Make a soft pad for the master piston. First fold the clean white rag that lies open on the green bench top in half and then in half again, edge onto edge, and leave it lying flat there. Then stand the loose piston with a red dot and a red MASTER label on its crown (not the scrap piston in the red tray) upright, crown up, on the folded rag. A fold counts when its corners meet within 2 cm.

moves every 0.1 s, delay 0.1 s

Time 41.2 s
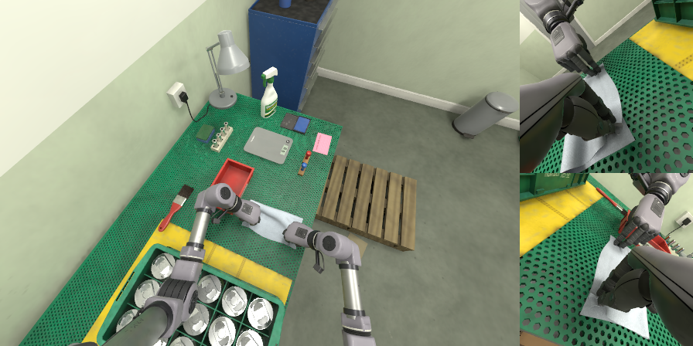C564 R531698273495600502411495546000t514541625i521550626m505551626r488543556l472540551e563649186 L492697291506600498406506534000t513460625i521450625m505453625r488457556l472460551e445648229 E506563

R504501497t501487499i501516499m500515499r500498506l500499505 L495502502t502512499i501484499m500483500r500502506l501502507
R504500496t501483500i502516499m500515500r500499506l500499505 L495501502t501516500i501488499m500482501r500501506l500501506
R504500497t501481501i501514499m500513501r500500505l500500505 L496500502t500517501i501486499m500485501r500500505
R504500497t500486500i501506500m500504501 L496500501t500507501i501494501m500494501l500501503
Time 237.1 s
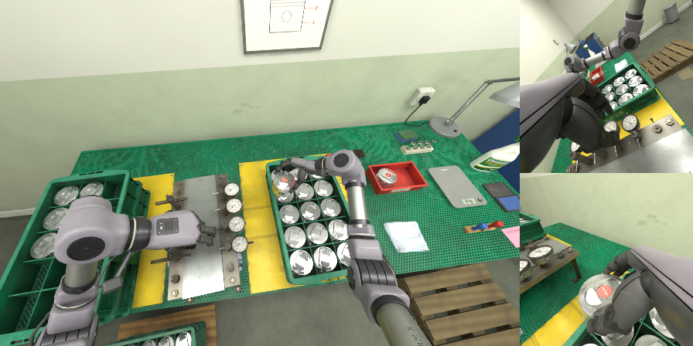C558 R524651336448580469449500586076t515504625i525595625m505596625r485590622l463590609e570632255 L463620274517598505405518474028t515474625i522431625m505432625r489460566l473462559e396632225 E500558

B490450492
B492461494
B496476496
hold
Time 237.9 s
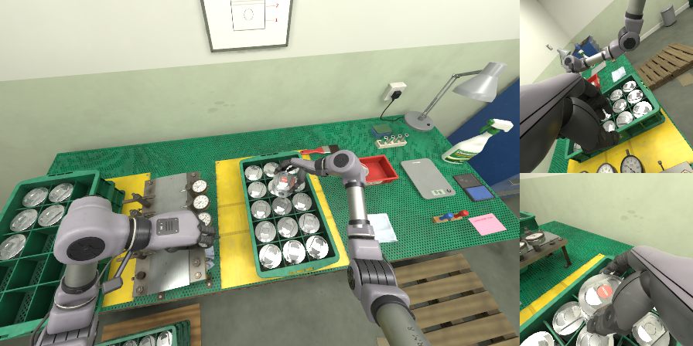C558 R524651336448579469449500586076t515504625i525595625m505596625r485590622l463590609e571632255 L463620274517598505405517474028t515474625i522431625m505432625r489460566l473462559e396632225 E500558

Rt505542492
hold
hold
hold
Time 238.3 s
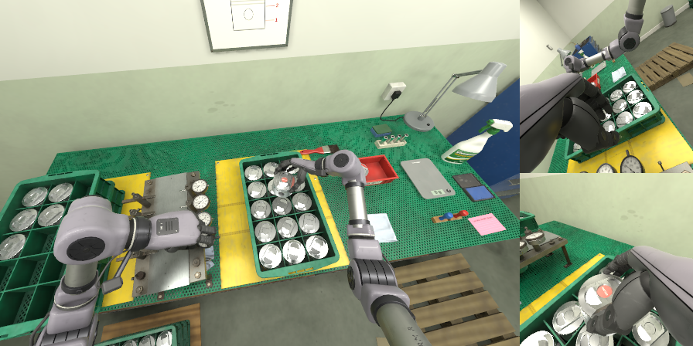C558 R524651336448579469449500586076t516504625i525595625m505596625r485590622l463590609e570632255 L463620274517598505405517474028t515474625i522431625m505432625r489460566l473462559e396632225 E500558

R510499498500501500500
R520499494500502500500
R533500490500504500500
R539500488500505500500
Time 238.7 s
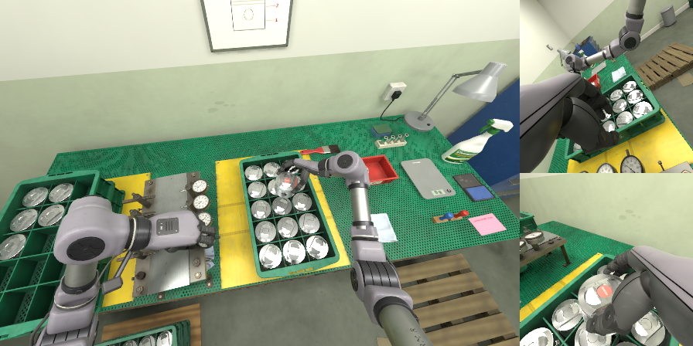C558 R528651335448580470450500587076t516504625i525595625m505596625r485590622l463590609e573633253 L463620274517598505405517474028t515474625i522431625m505432625r489460566l473462559e396632225 E500558

R547499486500505500500
R550499485500505500500
R552500485500506500500
R550500485500506500500
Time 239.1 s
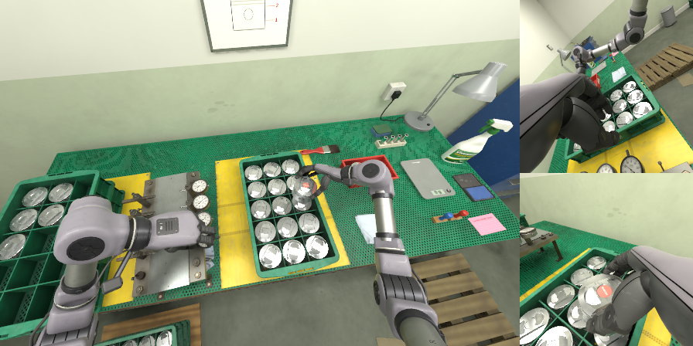C558 R546651329445580474456500590076t516504625i525595625m505596625r485590622l463590609e588634245 L463620274517598505405518474028t515474625i522431625m505432625r489460566l473462559e396632225 E500558

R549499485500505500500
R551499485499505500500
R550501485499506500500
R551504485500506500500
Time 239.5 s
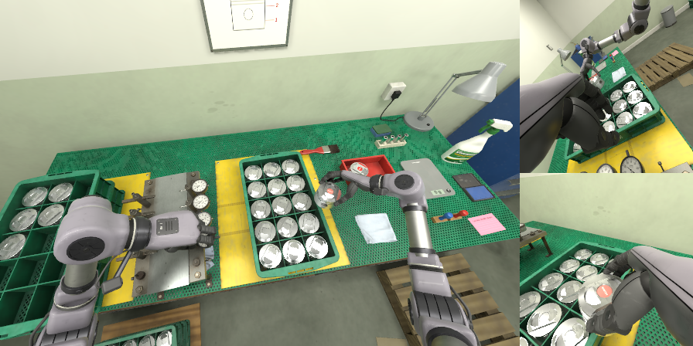C558 R567651323443580478464500593076t516504625i525595625m505596625r485590622l463590609e603630235 L463620274517598505405518474028t515474625i522431625m505432625r489460566l473462559e396632225 E500558

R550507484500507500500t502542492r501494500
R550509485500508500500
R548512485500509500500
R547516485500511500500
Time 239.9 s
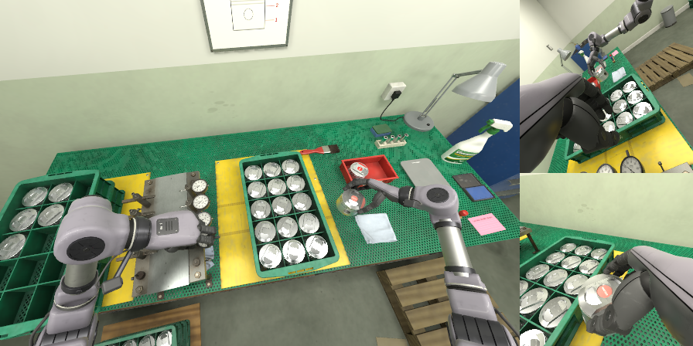C558 R588654317441579484474500596075t516505625i525592626m505597625r485591621l463590609e616624224 L463620274517598505405518474028t515474625i522431625m505432625r489460566l473462559e396632225 E500558

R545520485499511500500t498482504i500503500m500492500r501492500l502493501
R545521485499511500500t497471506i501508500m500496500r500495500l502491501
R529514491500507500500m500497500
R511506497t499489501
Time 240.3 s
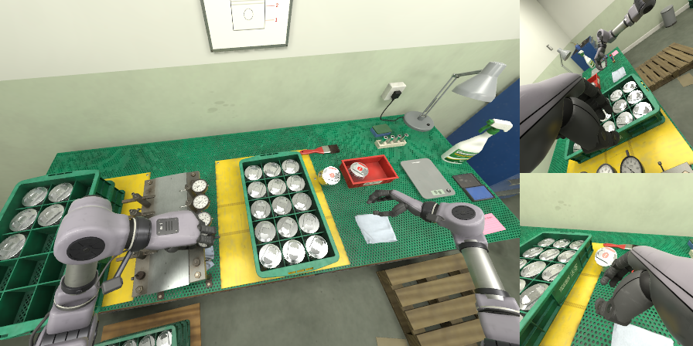C558 R608661311439579493489500599037t516526624i523576626m505580625r486580622l464583610e623619214 L463620274517598505405518474028t515474625i522431625m505432625r489460566l473462559e396632225 E500558

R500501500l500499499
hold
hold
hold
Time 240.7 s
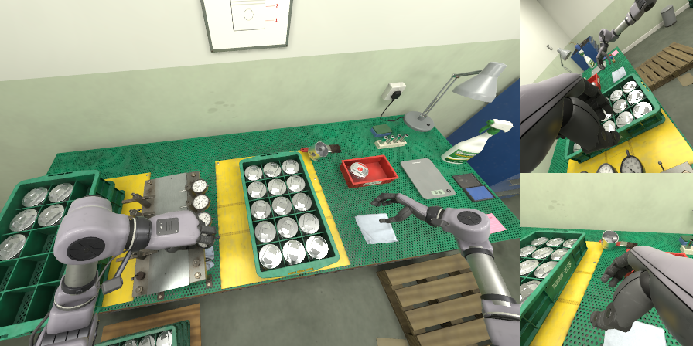C558 R610662311439579495491500600050t515514624i523579625m505580625r486579622l465580609e624619213 L463620274517598505405517474028t515474625i522431625m505432625r489460566l473462559e396632225 E500558

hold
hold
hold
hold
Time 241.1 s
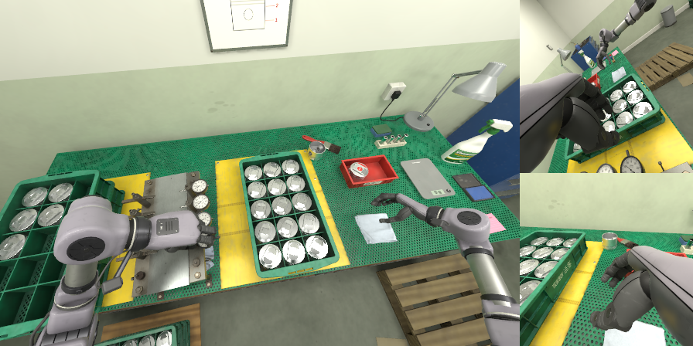C558 R610662311439579495491500600050t515514625i523579625m505580625r486579622l465580609e624619213 L463620274517598505405517474028t515474625i522431625m505432625r489460566l473462559e396632225 E500558

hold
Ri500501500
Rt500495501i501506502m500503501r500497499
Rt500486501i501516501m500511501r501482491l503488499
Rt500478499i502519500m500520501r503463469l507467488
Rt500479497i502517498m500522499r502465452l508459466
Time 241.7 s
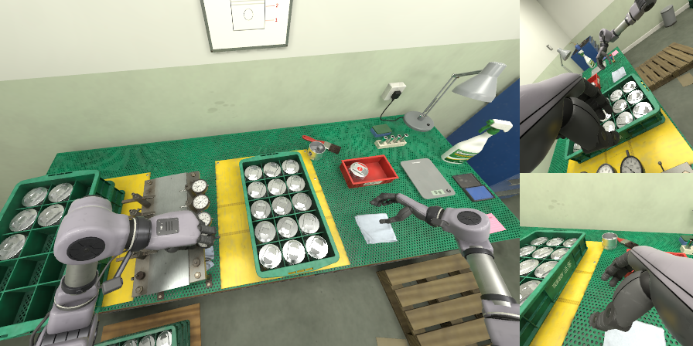C558 R610662311439579495491500600060t515509625i524586627m505583626r487574619l466578609e624619213 L463620274517598505405518474028t515474625i522431625m505432625r489460566l473462559e396632225 E500558

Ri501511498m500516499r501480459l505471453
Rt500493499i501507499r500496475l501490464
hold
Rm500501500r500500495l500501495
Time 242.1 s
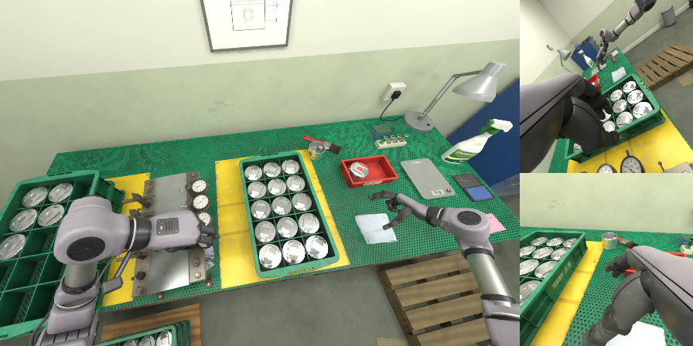C558 R610662311439579495491500600096t515489623i526605625m505605626r489540571l473537564e624619213 L463620274517598505405518474028t515474625i522431625m505432625r489460566l473462559e396632225 E500558

Rr500500498
Rl500500499 B503496504
B510489510
B518479519
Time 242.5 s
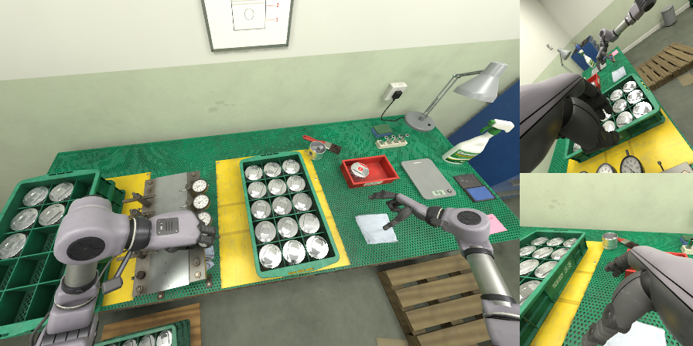C558 R610663310439579494491500600096t515488623i526604625m505606626r489540566l473538559e624618212 L463620273517598505405517474028t515474625i522431625m505432625r489460566l473462559e396632225 E500558

B526470527
B532463534
B538457539
B541454542
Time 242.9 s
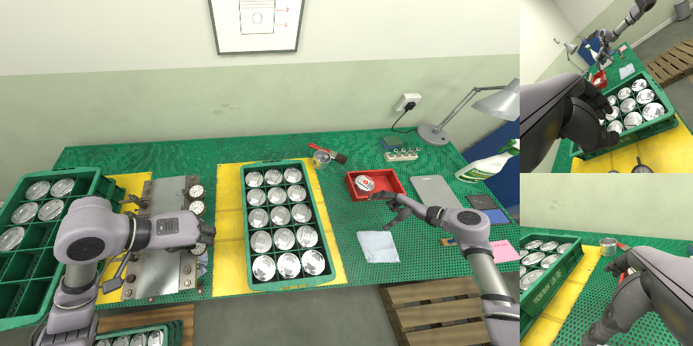C558 R610662310439579495491500600096t515488623i526604625m505606626r489540566l473538559e622619210 L463620274517598505405518474028t515474625i522431625m505432625r489460566l473462559e394632224 E500558

B545450546
B545449547
B545450547
B544452545
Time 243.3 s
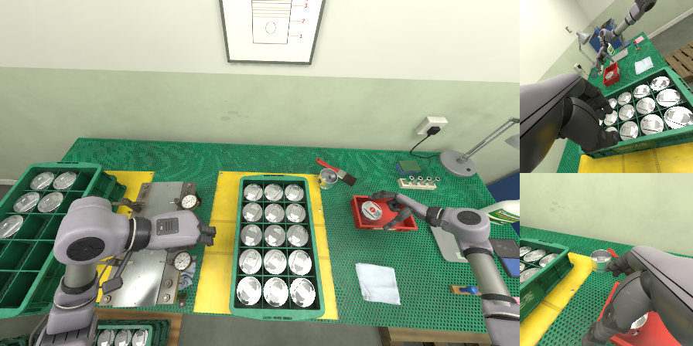C558 R610662311439579494491500600096t515488623i526604625m505606626r489540566l473538559e621619209 L463620274517598505405518474028t515474625i522431625m505432625r489460566l473462559e394632224 E500558

B540456541
B535461536
B528467530
B521475523
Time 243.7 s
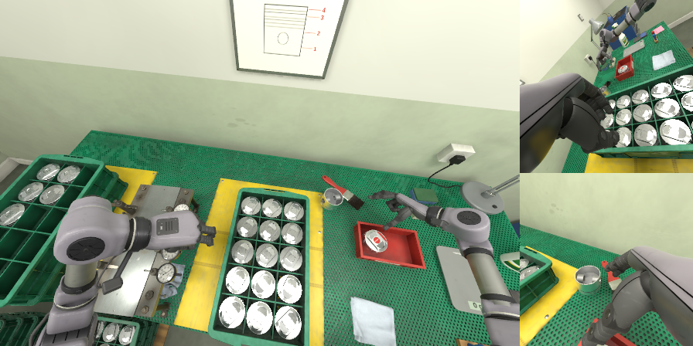C558 R610662311439579494491500600096t515488623i526604625m505606626r489540566l473538559e622619210 L463620274517598505405518474028t515474625i522431625m505432625r489460566l473462559e394632224 E500558

B515483516
B507492508
hold
hold
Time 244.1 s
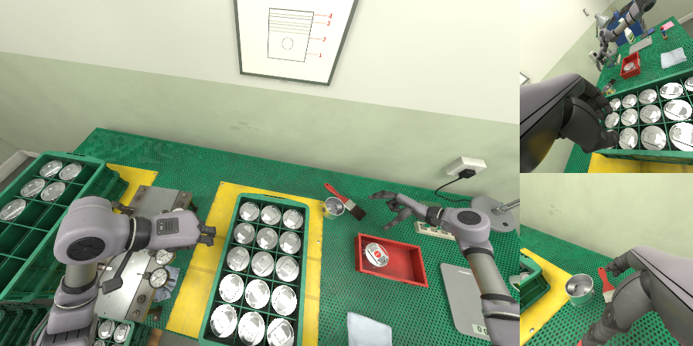C558 R610662311439579494491500600096t515488623i526604625m505606626r489540566l473538559e624619213 L463620274517598505405518474028t515474625i522431625m505432625r489460566l473462559e396632225 E500558

hold
hold
hold
hold
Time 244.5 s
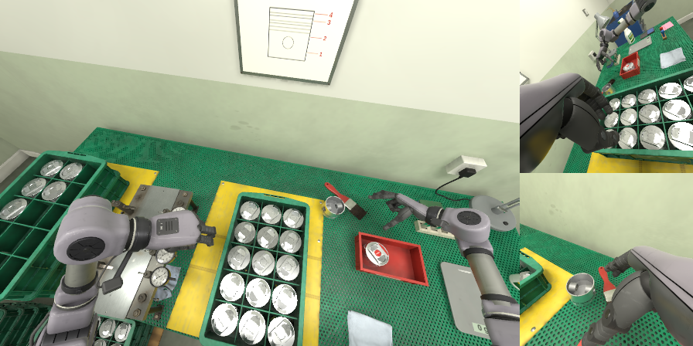C558 R610662311439579495491500600096t515488623i526604625m505606626r489540566l473538559e624619213 L463620274517598505405518474028t515474625i522431625m505432625r489460566l473462559e396632225 E500558

hold
R493504506500501501500
R485508513500502501500
R475513521500504502500
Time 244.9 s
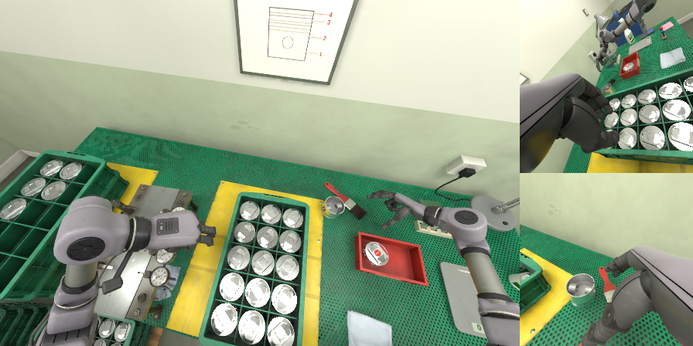C558 R609663312439579495492500600096t515488623i526604625m505606626r489540566l473538559e623619214 L463620274517598505405518474028t515474625i522431625m505432625r489460566l473462559e396632225 E500558

R470515525500505503500
R469516526500505503500
R472515524500504502500
R480511518500503501500
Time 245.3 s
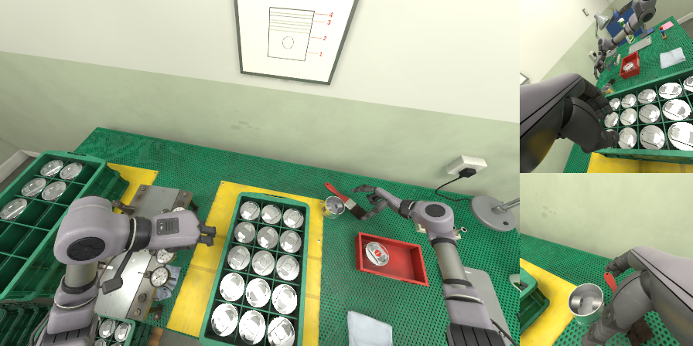C558 R596670322435576499498500600096t515488623i526604625m505606626r489540566l473538559e614627221 L463620274517598505405517474028t515474625i522431625m505432625r489460566l473462559e396632225 E500558

R487507511500503501500
R494503505
hold
hold
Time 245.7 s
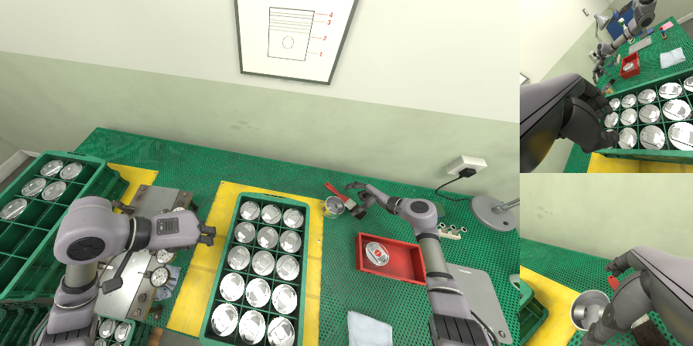C558 R591672327434575501501500600096t515488623i526604625m505606626r489540566l473538559e609631225 L463620274517598505405517474028t515474625i522431625m505432625r489460566l473462559e396632225 E500558

R500500500
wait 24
R497507500
R493515500
R489524500500500501500
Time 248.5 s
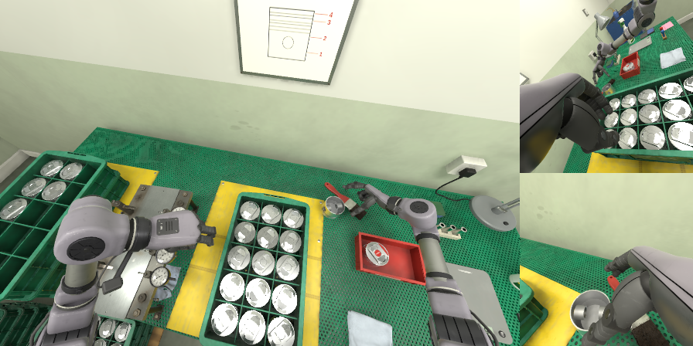C558 R591673327434576501501500600096t515488623i526604625m505606626r489540566l473538559e608631225 L463620274517598505405518474028t515474625i522431625m505432625r489460566l473462559e396632225 E500558

R486531500
R485536501500500501500
R484536501
R488526500
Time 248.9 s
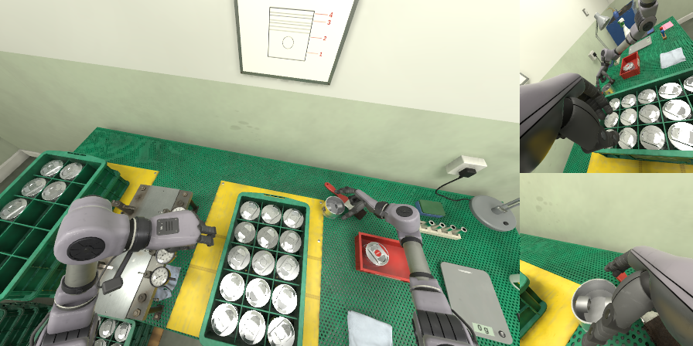C558 R586685327433575501501500600096t515488623i526604625m505606626r489540566l473538559e601635227 L463620274517598505405517474028t515474625i522431625m505432625r489460566l473462559e396632225 E500558

R493517500
R497509500
R497506500500500500500
hold
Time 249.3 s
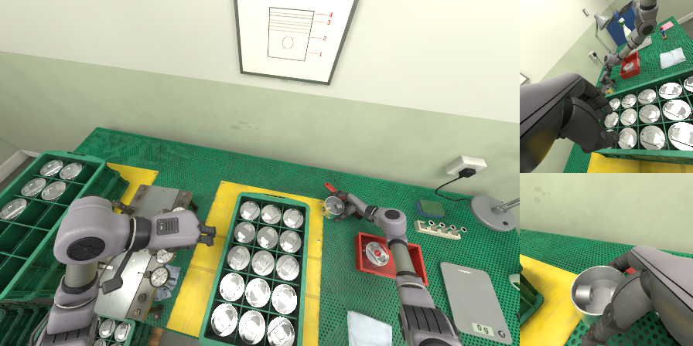C558 R582693327433574501501500600096t515488623i526605625m505606626r489540566l473538559e597637229 L463620274517598505405518474028t515474625i522431625m505432625r489460566l473462559e396632225 E500558

hold
Ri500502499
hold
hold
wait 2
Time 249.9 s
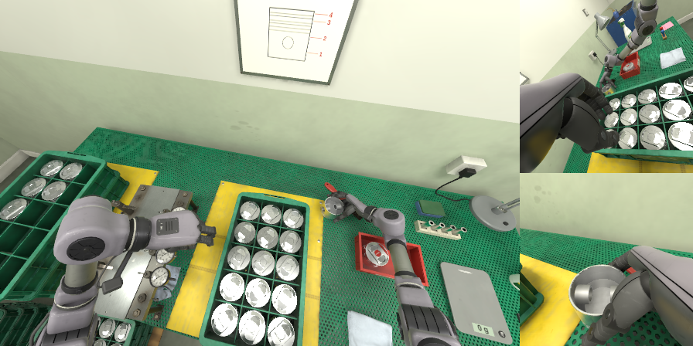C558 R582694327433574501501500600096t515488623i526604625m505606626r489540566l473538559e596637229 L463620274517598505405518474028t515474625i522431625m505432625r489460566l473462559e396632225 E500558

Ri500504499
hold
hold
Rt500507502i500498501m500498500
Rt500510502i499493502m500495500
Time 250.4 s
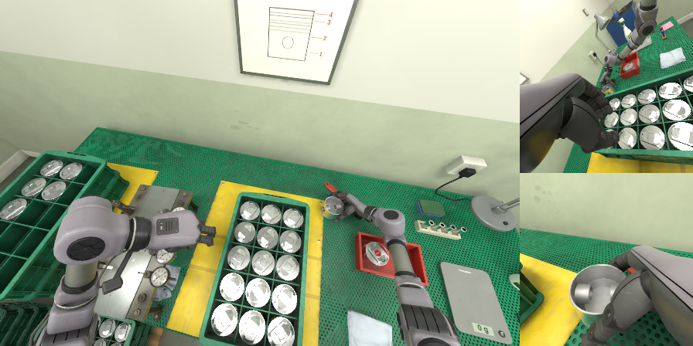C558 R582694327433574501501500600096t515488623i526607624m505606626r489540566l473538559e596637229 L463620274517598505405518474028t515474625i522431625m505432625r489460566l473462559e396632225 E500558

Rt500513501i499490502m500491500
Rt500512500i499489501m500490500
Rt500502500i499490500m500489500
Rt500495500i500502500m500489500
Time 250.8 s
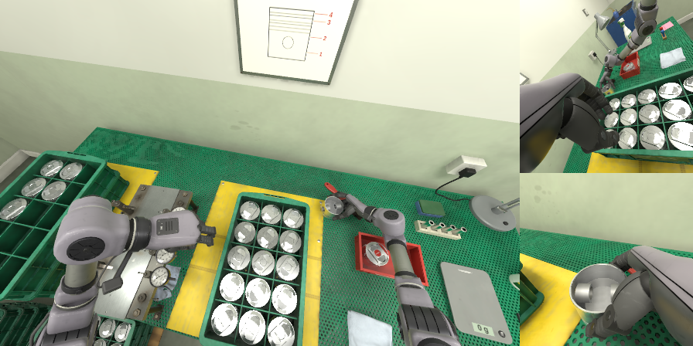C558 R582694327433574501501500600081t515500624i525596626m505596625r489540566l473538559e596637229 L463620274517598505405517474028t515474625i522431625m505432625r489460566l473462559e396632225 E500558

Rt500501501i500501500m500501500
Rt501524500i500493501m500496500r500500498l500500499
Rt502542496i499483501m500490499r500500497l500500497
Rt503546493i498479500m500479497
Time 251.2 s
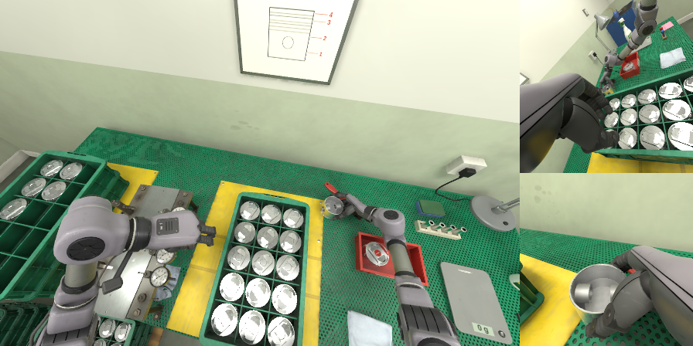C558 R582694327433574501501500600078t514501625i525595626m505594626r489540565l473538559e596637229 L463620274517598505405517474028t515474625i522431625m505432625r489460566l473462559e396632225 E500558

Rt503543493i498478500m500478497r500500497
Rr500500497l500500498
Rl500500498
Rr500500497l500500498
Rl500500498
R500498500r500501497l500501498
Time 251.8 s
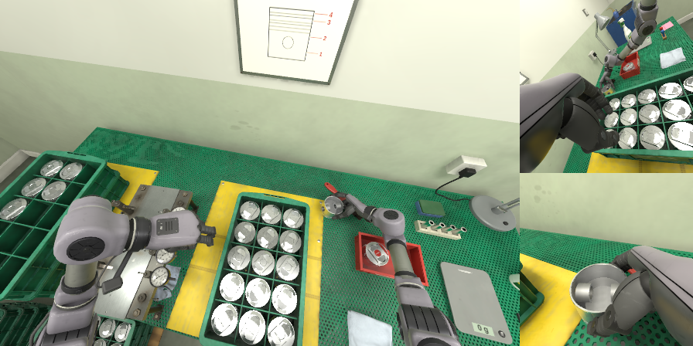C558 R582694327433574501501500600076t514502625i525594626m505593625r489540560l473538555e596637229 L463620274517598505405517474028t515474625i522431625m505432625r489460566l473462559e396632225 E500558

R500493500
R501487500
R501479499t506542493r500501498l500501498
R500473497
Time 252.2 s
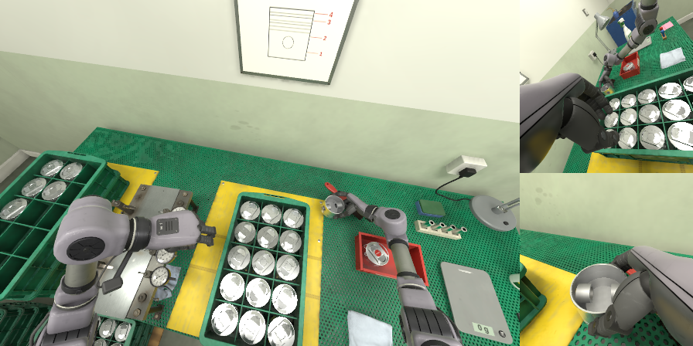C558 R582691327433575501501500600076t512502625i525594626m505594625r488541558l473539553e597637228 L463620274517598505405517474028t515474625i522431625m505432625r489460566l473462559e396632225 E500558

R498469493
R498471489r500501499l500501499
R498473489
R498478491
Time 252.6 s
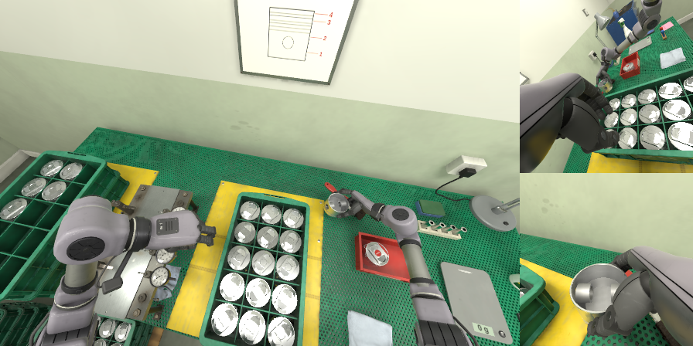C558 R581679323434575501502500600076t513502624i525594626m505593625r488542556l472540551e603636222 L463620274517598505405518474028t515474625i522431625m505432625r489460566l473462559e396632225 E500558

R499484494
R499489496
R500494498
hold
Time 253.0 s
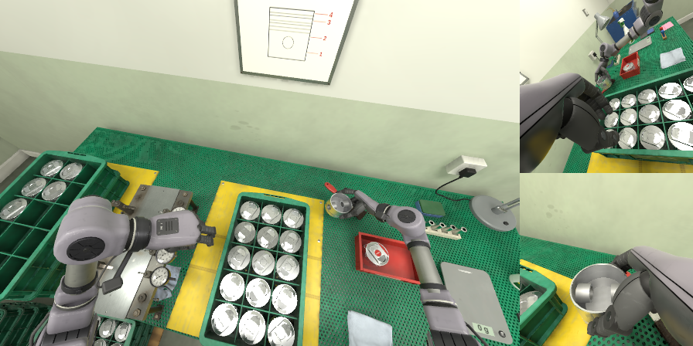C558 R580673321433575501501500600076t513502624i525594626m505593625r488543555l472540551e607634217 L463620274517598505405518474028t515474625i522431625m505432625r489460566l473462559e396632225 E500558

Rt506543493
hold
R500499499500499500500
R499499495501497498500
R498498491502494496500
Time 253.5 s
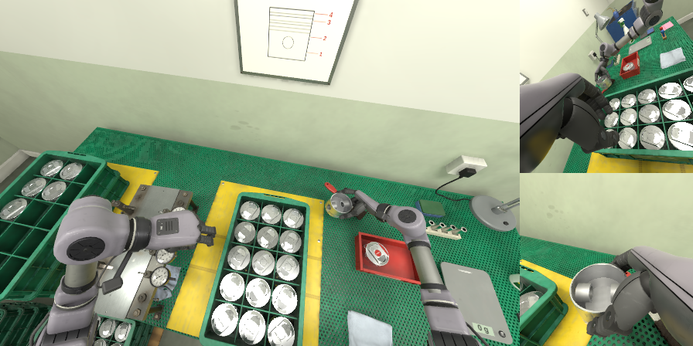C558 R580673320433574500501500600076t514502624i525594626m505593625r488543555l472540551e607634217 L463620274517598505405517474028t515474625i522431625m505432625r489460566l473462559e396632225 E500558

R497498485502491494500
R496498480502489492500
R496498477503487491500
R495498475503486491500
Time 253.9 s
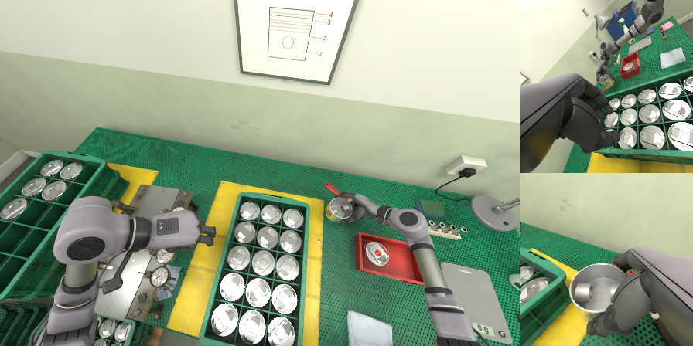C558 R579673314440580495489498599076t514502624i525594626m505593625r488543555l472540551e609633214 L463620274517598505405518474028t515474625i522431625m505432625r489460566l473462559e396632225 E500558

R495498475503486491500
R494498475503486490500
R494498476503486490500
R494498475503485490500
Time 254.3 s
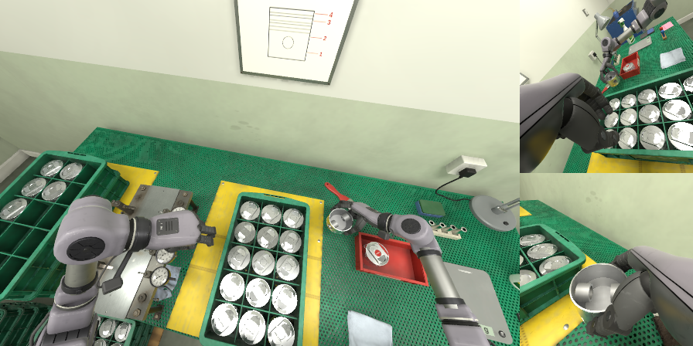C558 R577673304454588489469496595076t515502624i525594626m505593625r488543555l472540551e613630208 L463620274517598505405518474028t515474625i522431625m505432625r489460566l473462559e396632225 E500558

R495498475503485491500
R495498475503486491500
R495498479502488492500
R496498483502490493500
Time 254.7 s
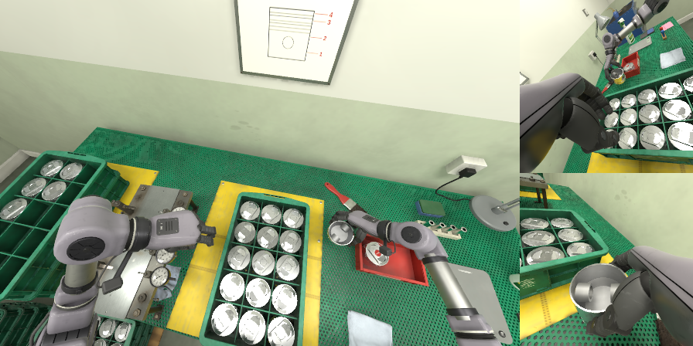C558 R576673293470594485450497586076t515502624i525594626m505593625r488543555l472540551e617627202 L463620274517598505405518474028t515474625i522431625m505432625r489460566l473462559e396632225 E500558

R497498487502492495500
R498498491501495497500
hold
R500499499
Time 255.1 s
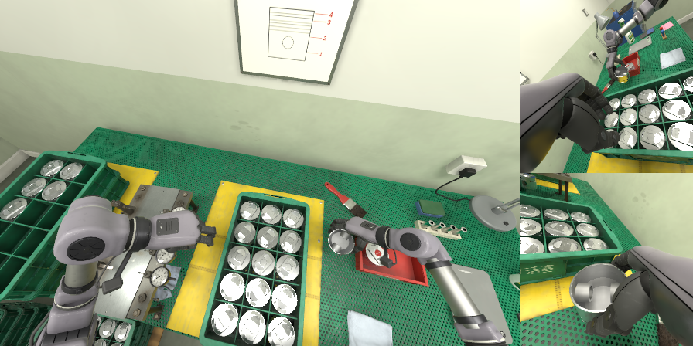C558 R575672287479597485440500580076t515502624i525594626m505593625r488543555l472540551e620625200 L463620274517598505405518474028t515474625i522431625m505432625r489460566l473462559e396632225 E500558

hold
hold
R500499501
R499499502500499500500 B499500499
R497499504 B499500497
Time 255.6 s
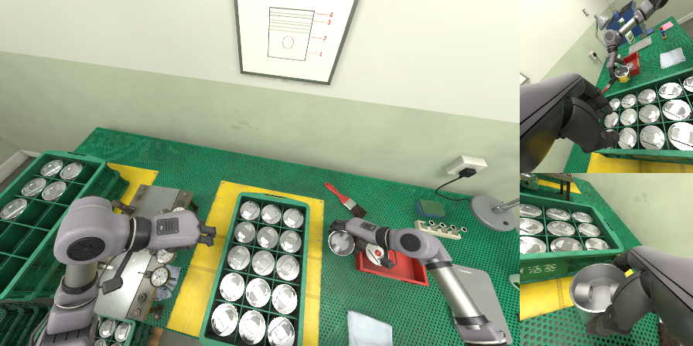C558 R574672286479597484440500580076t515502624i525594626m505593625r488543555l472540551e620625200 L463620274517598505405517474028t515474625i522431625m505432625r489460566l473462559e396632225 E500558

R495499505500499500500 B499500494
R493499506500499500500 B498499492
R492499508500498500500 B497498490
R491499509500497500500 B497498488
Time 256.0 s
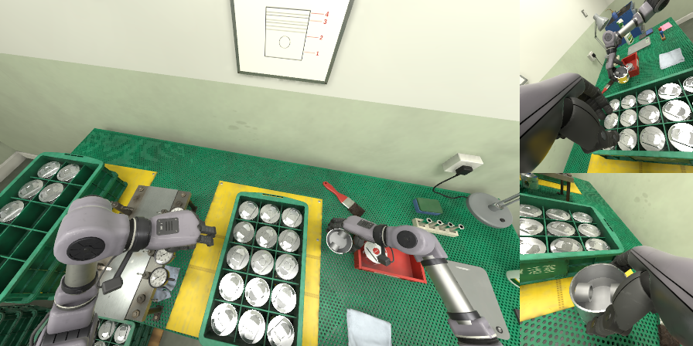C558 R572672288479597484438500579076t515502624i525594626m505593625r488543555l472540551e617627202 L463620274517598505405517474028t515474625i522431625m505432625r489460566l473462559e396632225 E500558

R489499510500497500500 B497498486
R487499513500497500500 B496498484
R485499514500497500500 B495498483
R484499514500496499500 B495498481
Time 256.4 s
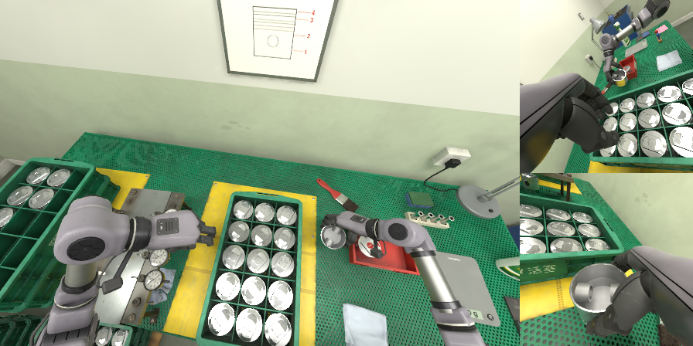C558 R568672292480596483435500576076t515502624i525594626m505593625r488543555l472540551e611633207 L463620274517598505405517474028t515474625i522431625m505432625r489460566l473462559e396632225 E500558

R482499514500496500500 B495497480
R481498516501496500500t503543493 B494497478
R480498516501495500500 B494497477
R479499515500495500500 B494497477
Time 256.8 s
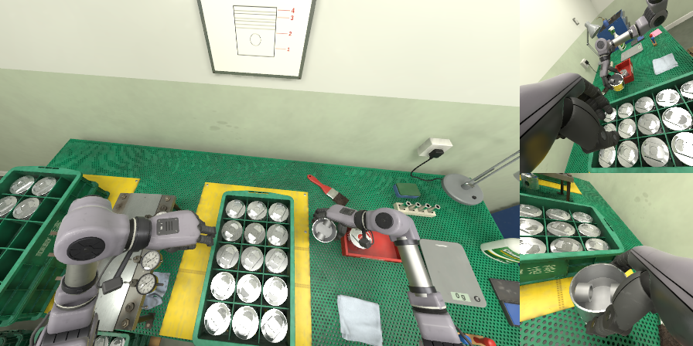C558 R561672298481597482431500572076t515502624i525594626m505593625r488543555l472540551e602638215 L463620274517598505405517474028t515474625i522431625m505432625r489460566l473462559e396632225 E500558

R477499516500495500500 B494497476
R477498517500495500500 B493497475
R478499515500495500500 B493496475
R477499515500495500500 B493496475
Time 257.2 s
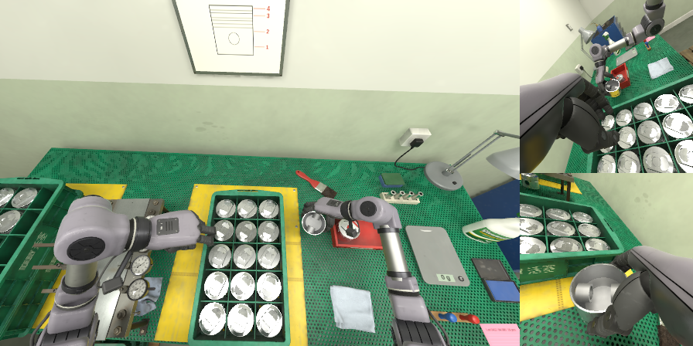C558 R551672305483597481426500567076t514502624i525594626m505593625r488543555l472540551e591642224 L463620274517598505405517474028t515474625i522431625m505432625r489460566l473462559e396632225 E500558

R477499515500495500500 B494497475
R476498515500496500500 B494497476
R476499513501496500500 B494497476
R477498512501496500500 B494497477
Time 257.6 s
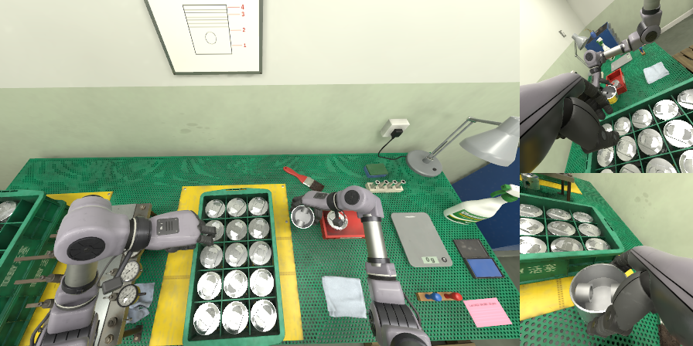C558 R542672311484596479421500562076t514502624i525594626m505593625r488543555l472540551e581643232 L463620274517598505405517474028t515474625i522431625m505432625r489460566l473462559e396632225 E500558

R479499511500495500500 B494497477
R478498512500495500500 B494497478
R480499511500496500500 B495497480
R482499508500497500500 B495497482
